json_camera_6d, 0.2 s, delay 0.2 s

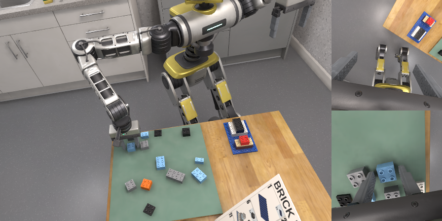R -144 143 982, 12 68 72, -99 17 1, 46. L 406 -273 794, 12 68 72, -91 37 -19, 110. Base. Camera 823, -13 -68 -72
{"right": {"position": [-0.144, 0.143, 0.982], "rotation": [0.117, 0.713, -0.692, -0.986, 0.168, 0.007], "gripper": 0.046}, "left": {"position": [0.406, -0.273, 0.794], "rotation": [0.393, 0.632, -0.668, -0.911, 0.365, -0.190], "gripper": 0.110}, "base": [0.000, 0.000, 0.000]}

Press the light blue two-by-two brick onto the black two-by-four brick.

{"right": {"position": [-0.143, 0.145, 0.983], "rotation": [0.117, 0.711, -0.694, -0.986, 0.168, 0.006], "gripper": 0.046}, "left": {"position": [0.406, -0.273, 0.794], "rotation": [0.393, 0.632, -0.668, -0.911, 0.365, -0.190], "gripper": 0.110}, "base": [0.000, 0.000, 0.000]}
